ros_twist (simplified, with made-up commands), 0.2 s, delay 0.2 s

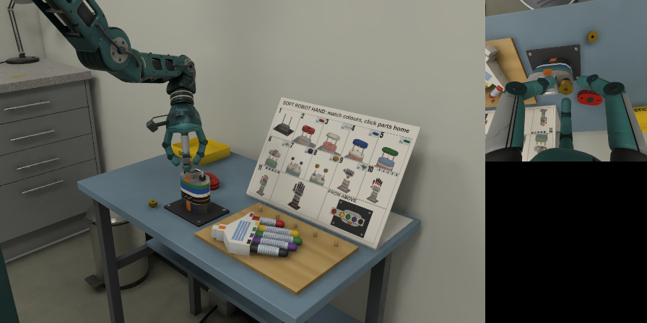R 487 -32 135, 1 -1 -100, 76 66 0, 41, tips 0 -29 153, 25 14 153, -25 14 153. Base. Camera -374 -760 590, 78 50 -38, 54 -84 -1

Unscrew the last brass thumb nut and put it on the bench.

twist: {linear: {x: -0.003, y: -0.002, z: 0.001}, angular: {x: 0.02, y: -0.02, z: -2.07}}
gripper: {position: 0.041}
thumb: {thumb_x: 0.000, thumb_y: 0.000, thumb_z: 0.000}
index: {index_x: 0.000, index_y: 0.000, index_z: 0.000}
middle: {middle_x: 0.000, middle_y: 0.000, middle_z: 0.000}
cmd_vel: {linear: {x: 0.000, y: 0.000}, angular: {z: 0.00}}
